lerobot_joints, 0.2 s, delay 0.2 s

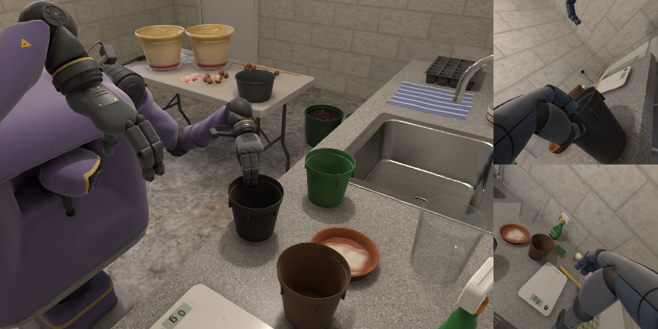R joints 113 8 -65 103 75 -115 87, 414 7 341, 0 0 -100, 100 0 0, 83, tips 17 -11 104, 26 92 107, 7 92 107. L joints -5 35 32 129 84 -71 -30, 399 335 110, 38 -33 -86, -66 55 -50, 0, tips 17 -33 105, 26 -46 106, 7 -46 106. Torso joints 355. Camera 835 -276 634, -49 68 -54, 81 58 -1
{"right_j1.pos": 112.7, "right_j2.pos": 8.2, "right_j3.pos": -64.6, "right_j4.pos": 103.5, "right_j5.pos": 74.6, "right_j6.pos": -115.5, "right_j7.pos": 87.4, "right_grip.pos": 100, "right_thumb_x.pos": 16.7, "right_thumb_y.pos": -10.7, "right_thumb_z.pos": 104.2, "right_index_x.pos": 26.3, "right_index_y.pos": 91.7, "right_index_z.pos": 106.6, "right_middle_x.pos": 7.2, "right_middle_y.pos": 91.7, "right_middle_z.pos": 106.6, "left_j1.pos": -4.8, "left_j2.pos": 35.1, "left_j3.pos": 31.8, "left_j4.pos": 129.4, "left_j5.pos": 84.0, "left_j6.pos": -70.9, "left_j7.pos": -30.2, "left_grip.pos": 0, "left_thumb_x.pos": 17.0, "left_thumb_y.pos": -33.1, "left_thumb_z.pos": 104.8, "left_index_x.pos": 26.3, "left_index_y.pos": -46.2, "left_index_z.pos": 106.4, "left_middle_x.pos": 7.2, "left_middle_y.pos": -46.3, "left_middle_z.pos": 106.4, "t1.pos": 354.5}

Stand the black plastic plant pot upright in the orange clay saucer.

{"right_j1.pos": 112.6, "right_j2.pos": 8.3, "right_j3.pos": -64.6, "right_j4.pos": 103.5, "right_j5.pos": 74.5, "right_j6.pos": -115.4, "right_j7.pos": 87.4, "right_grip.pos": 100, "right_thumb_x.pos": 16.7, "right_thumb_y.pos": -10.7, "right_thumb_z.pos": 104.3, "right_index_x.pos": 26.3, "right_index_y.pos": 91.7, "right_index_z.pos": 106.6, "right_middle_x.pos": 7.2, "right_middle_y.pos": 91.7, "right_middle_z.pos": 106.6, "left_j1.pos": -1.5, "left_j2.pos": 37.0, "left_j3.pos": 31.5, "left_j4.pos": 131.9, "left_j5.pos": 79.6, "left_j6.pos": -70.4, "left_j7.pos": -21.4, "left_grip.pos": 0, "left_thumb_x.pos": 21.0, "left_thumb_y.pos": -60.5, "left_thumb_z.pos": 90.0, "left_index_x.pos": 26.3, "left_index_y.pos": -25.4, "left_index_z.pos": 93.3, "left_middle_x.pos": 7.2, "left_middle_y.pos": -34.4, "left_middle_z.pos": 100.3, "t1.pos": 355.1}
